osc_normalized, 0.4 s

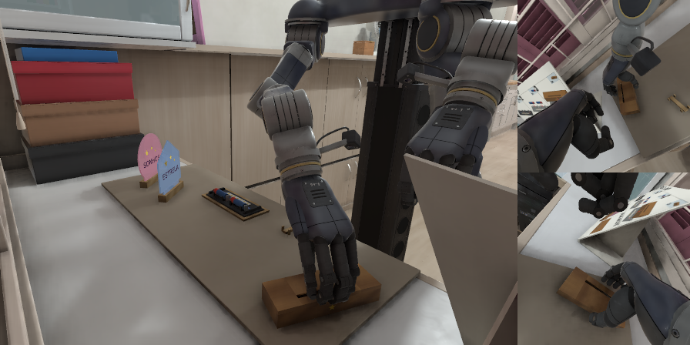R 481 294 52, -1 0 -100, 26 97 0, 64, tips 15 7 125, 21 86 126, 4 86 125, -12 86 122, -27 86 109. L 361 347 151, 0 -1 -100, -99 -10 0, 11, tips 17 -29 106, 17 -65 107, 7 -44 74, -10 -41 66, -21 -39 60. Base. Camera 770 542 328, -54 -78 -32, -82 57 2

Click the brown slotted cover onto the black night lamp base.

[-0.001, 0.000, -0.137, -0.001, -0.008, 0.000, 0.14, 0.001, 0.009, 0.000, 0.000, -0.027, -0.003, 0.000, -0.005, 0.001, 0.000, -0.013, 0.000, 0.000, -0.042, 0.000, 0.000, 0.000, 0.000, 0.000, 0.000, 0.000, 0.77, 0.000, 0.000, 0.000, 0.000, 0.000, 0.000, 0.000, 0.000, 0.000, 0.000, 0.000, 0.000, 0.000, 0.000, 0.000, 0.000, 0.000, 0.000]
